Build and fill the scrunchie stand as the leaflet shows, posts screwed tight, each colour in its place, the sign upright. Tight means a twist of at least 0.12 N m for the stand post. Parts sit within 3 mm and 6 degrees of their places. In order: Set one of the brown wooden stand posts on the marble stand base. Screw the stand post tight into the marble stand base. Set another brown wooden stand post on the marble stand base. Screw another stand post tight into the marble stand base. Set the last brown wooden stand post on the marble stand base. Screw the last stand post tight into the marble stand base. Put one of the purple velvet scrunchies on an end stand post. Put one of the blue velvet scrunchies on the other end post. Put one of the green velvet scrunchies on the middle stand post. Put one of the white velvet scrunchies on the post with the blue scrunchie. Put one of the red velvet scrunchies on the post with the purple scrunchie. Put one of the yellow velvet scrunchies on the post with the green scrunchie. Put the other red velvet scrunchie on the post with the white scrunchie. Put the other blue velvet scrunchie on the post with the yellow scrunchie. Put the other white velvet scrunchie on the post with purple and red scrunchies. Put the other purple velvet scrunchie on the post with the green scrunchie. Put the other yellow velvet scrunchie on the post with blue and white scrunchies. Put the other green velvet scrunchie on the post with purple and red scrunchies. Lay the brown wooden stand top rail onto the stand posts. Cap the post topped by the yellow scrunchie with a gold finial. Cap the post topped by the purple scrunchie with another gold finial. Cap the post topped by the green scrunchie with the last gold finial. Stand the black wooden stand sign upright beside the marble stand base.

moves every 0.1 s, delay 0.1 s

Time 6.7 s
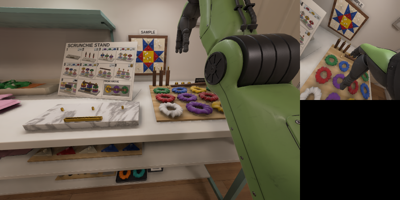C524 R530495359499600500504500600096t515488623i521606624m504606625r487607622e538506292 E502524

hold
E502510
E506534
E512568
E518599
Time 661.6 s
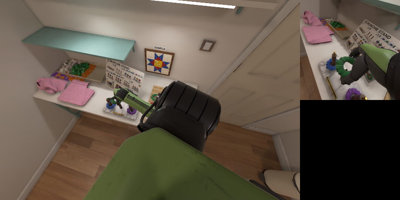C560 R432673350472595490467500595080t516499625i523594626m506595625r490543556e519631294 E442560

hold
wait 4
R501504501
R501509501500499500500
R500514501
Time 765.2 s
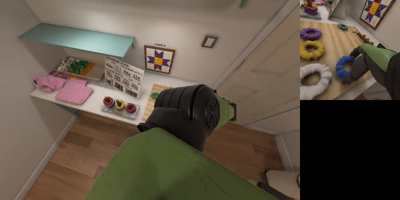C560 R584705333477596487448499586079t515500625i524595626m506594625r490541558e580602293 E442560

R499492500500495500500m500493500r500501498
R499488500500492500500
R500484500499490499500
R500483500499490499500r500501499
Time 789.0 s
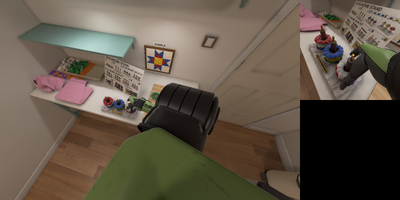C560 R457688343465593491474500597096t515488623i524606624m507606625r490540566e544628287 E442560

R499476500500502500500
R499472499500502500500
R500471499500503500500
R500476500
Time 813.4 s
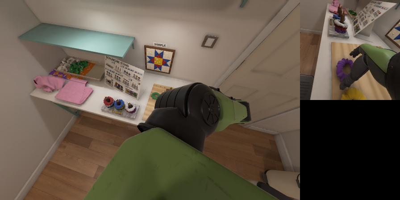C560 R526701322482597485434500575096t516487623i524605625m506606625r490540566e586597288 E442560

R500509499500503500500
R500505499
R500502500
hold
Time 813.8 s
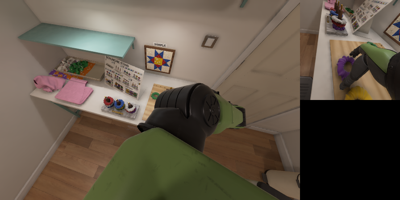C560 R526705322481597485437500578096t516487623i524605625m506606625r490540566e584600286 E442560

hold
hold
R500500500
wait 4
Rt499509502i500496501m500497500
Rt499510502i500488501m500489500
Rm500488500
Rt500505500i500493499m500490500
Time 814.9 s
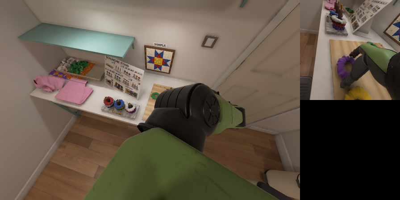C560 R526705322481597486437500578087t515495625i524596627m506599625r490540566e584600286 E442560

Rt500499500i500505499
Rt501502501i500502500m500501500
Rt500507502i500499501m500499500r500500498
Rt500513502i500493501m500495500r500500497
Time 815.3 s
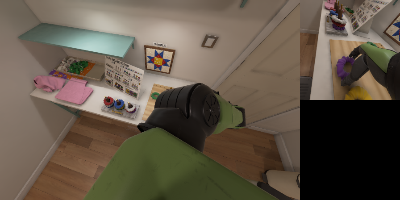C560 R526705322481597486437500578084t515496625i524597626m506594625r490540566e584600286 E442560

Rt500512501
Rt500510500r500500497
Rr500500497
hold
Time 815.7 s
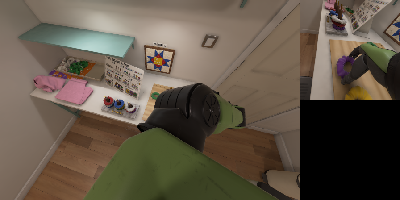C560 R526705322481597485437500578080t515499625i524594626m506594626r490540562e584600286 E442560

Rt501509501r500500497
hold
R500496500500499500500
R500491500500497500500t500510501i499495500m500494500r500501498
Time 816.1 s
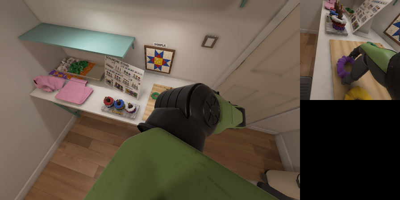C560 R526704322482597485436500577080t515499625i524594626m506594626r490540559e585599286 E442560

R500486500500495500500
R499483500500493500500
R498482500499494498500r500501499
R497484500499497496500
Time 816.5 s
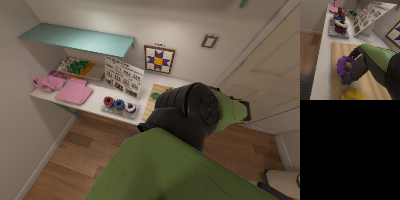C560 R525698322484597484430501572080t515499625i523594626m506594626r490542557e588593292 E442560

R491486501498500495500
R485486502499503496500
R478485504500504497500
R473484505500505498500
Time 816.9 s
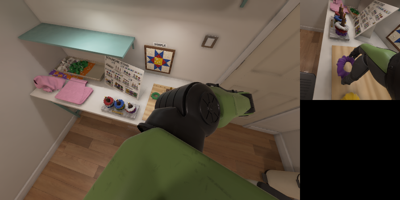C560 R520692323489598483433506574080t515499625i523594626m506594626r490542556e588590296 E442560

R467481507501506499500
R463478508502507500500
R461476509502508501500
R461476509502508502500
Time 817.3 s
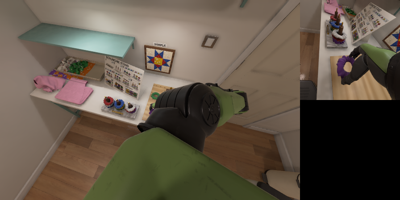C560 R505683327488598486441504580080t515499625i523594626m506594626r490542556e585593299 E442560

R461477509503509503500
R461477510503509504500
R461476510502509505500
R461476511502509505500
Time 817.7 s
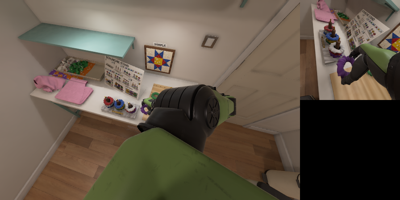C560 R488673331481598491452499587080t515499625i523594626m506593626r490542556e578602298 E442560

R460477511502509505500
R459478511501509505500
R459481512501508505500
R458484515501506504500
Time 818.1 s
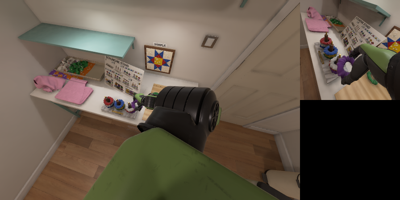C560 R471663336473596496464494593080t515499625i523594626m506593626r490542556e565615294 E442560

R457488516501504504500
R457490516500503504500
R457494516
R456499516499501501500
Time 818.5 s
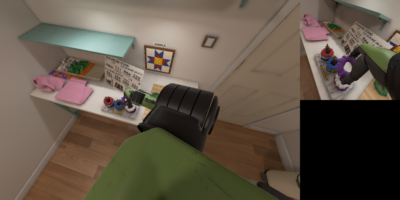C560 R452659343469595497468492595079t515499625i523594626m506593626r490542556e544626293 E442560

R459503515499499499500
R463506514499498498500
R471509511498498497500
R478510508498498496500
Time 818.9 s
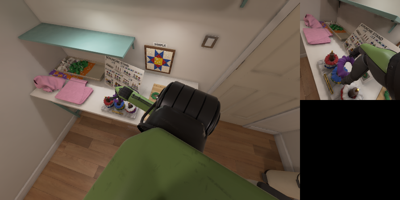C560 R437662348472596494466496594079t515499625i523594626m506593626r490542556e525630294 E442560

R485509506498498496500
R490506505499499497500
R495504502
hold
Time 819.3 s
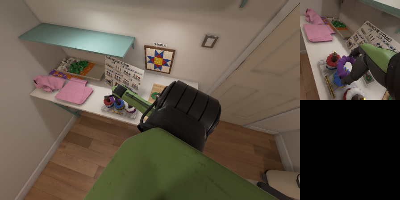C560 R432665350476597491464499593079t515499625i523594626m506593626r490542556e517630295 E442560

R501500500500500500500
hold
R500500500
R499503501500500499500
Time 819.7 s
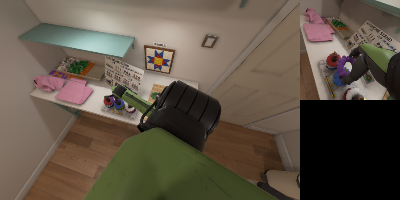C560 R432665350476597491464499593079t515499625i523594626m506593626r490542556e517630295 E442560

R499508502
R499514501500499500500
R500520500500498500500
R500522499
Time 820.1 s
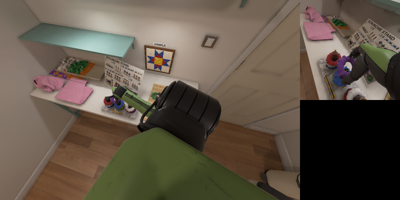C560 R432671350477597491463500593079t515499625i523594626m506593626r490542556e517630295 E442560

R500523499500498500500
R500523499t499510501i501495501r499501499
R500522500500499501500
R500518500500499501500
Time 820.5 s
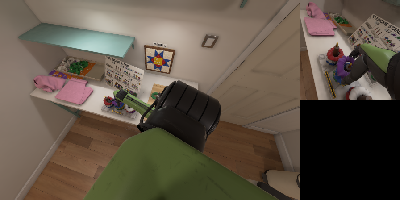C560 R432681350477597490461500592079t514499625i524594626m506593626r490543556e516631293 E442560

R501513499
R501507500
hold
hold
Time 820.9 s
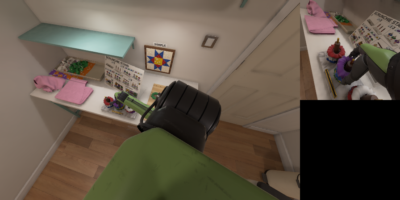C560 R432685350477597490460500592079t514499625i524594626m507593626r489543555e516631293 E442560

R500499500t501511501
Rt501509501i500497500m499496499
Rt500503500i500499500m500498500
Rt500499500i500501500m500501500
Rt500498500i500502500m500502500
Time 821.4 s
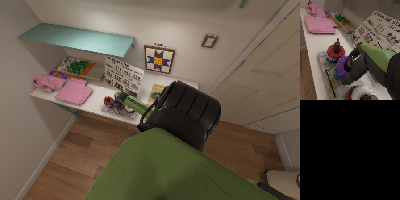C560 R432684350477597490460500592081t514498625i524594626m506594625r489543555e516631293 E442560

Rt500497500i500503500m500503500
Rt500496500i500504500m500504500
Rt500493499i500508499m500511500r500498504
Rt501493499r500499505
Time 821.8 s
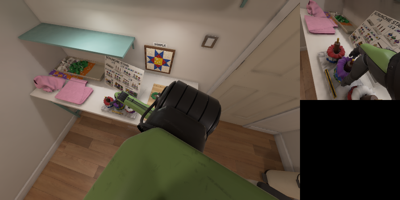C560 R432684350477597490460500592092t514493624i525600626m507600626r489543556e516631293 E442560

Ri499505499r500500506
Ri499503499r501499506
hold
Rt500499500r501498504
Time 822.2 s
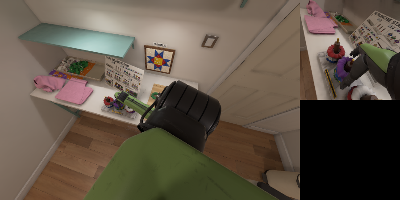C560 R432684350477597490460500592096t515489623i524606624m506606625r490541564e516631293 E442560

Rr500499502
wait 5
R499501500
hold
hold
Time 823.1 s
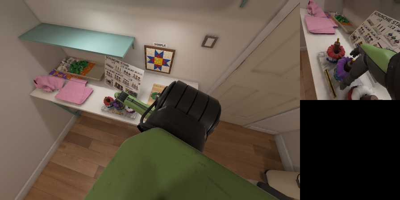C560 R432685350477597490460500592096t515488623i524606624m506606625r490540566e515631293 E442560

hold
R500495500
R500488500
R500481500500501500500
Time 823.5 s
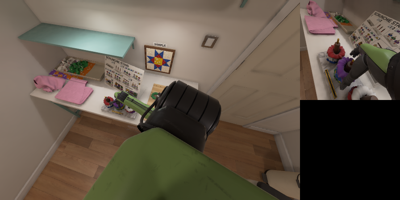C560 R432682350477597490460500592096t515488623i524606624m506606625r490540566e516631293 E442560

R500478500
R501479499500501500500
R501483499500502500500
R502491499500502503500
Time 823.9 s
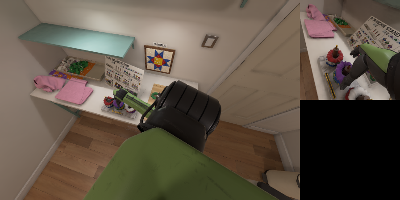C560 R432674350476597491462500593096t515488623i524606624m506606625r490540566e517631294 E442560

R503497499501503507500
R509501498500504509500
R515503496500505509500
R525506493499505508500
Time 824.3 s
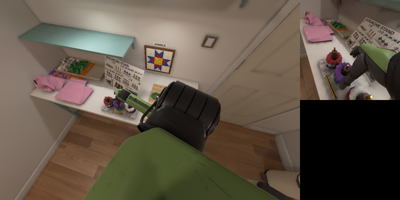C560 R435673349465594493468495595096t515488623i524606624m506606625r490540566e525631292 E442560

R535508491499505507500
R543509489499503506500
R547510488500501504500
R548511489501499503500
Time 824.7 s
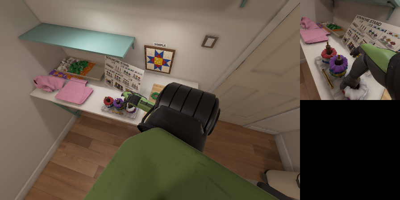C560 R452677345457590494473493596096t515488623i524606624m506606625r490540566e545627289 E442560

R547512490502496502500
R547514490503492501500
R547514490504489501500
R547513489504487501500
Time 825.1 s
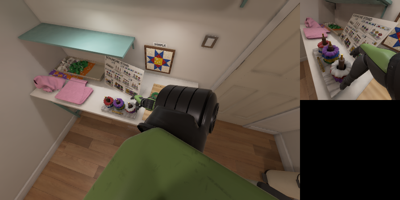C560 R472682341456589493463489592096t515488623i524606624m506606625r490540566e565617291 E442560

R547511489503486501500
R548509490503485500500
R549507490502484500500
R549507489501485500500
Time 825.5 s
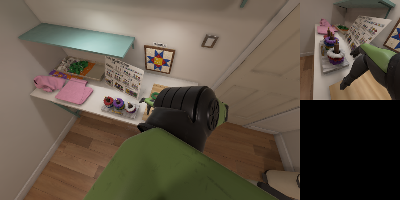C560 R493686336457590487444485581096t515488623i524606624m506606625r490540566e578603296 E442560

R549506488500486500500
R549506486500487499500
R548505485499489498500
R547505483499491497500
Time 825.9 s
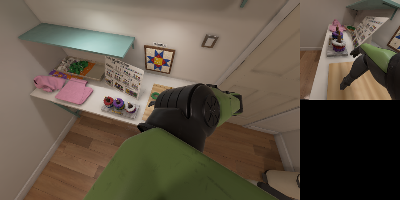C560 R514689330462590480430486570096t515488623i524606624m506606625r490540566e585593299 E442560

R546505482500491495500
R545505481501492494500
R544505481502492493500
R541505482503492492500
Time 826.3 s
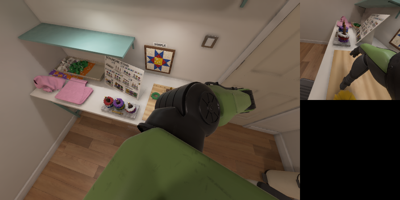C560 R533692322472593477421491560096t515488623i524606624m506606625r490540566e589586298 E442560

R536504483503492491500
R530503486503493492500
R525502489502494494500
R518502491502496495500
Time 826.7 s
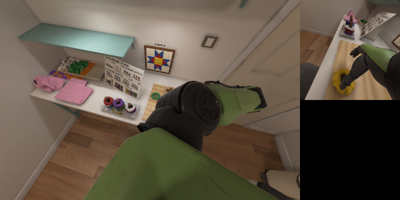C560 R547694316484596479414497551096t515488623i524606624m506606625r490540566e592582296 E442560

R512501494501497496500
R506500497
R502500499
hold
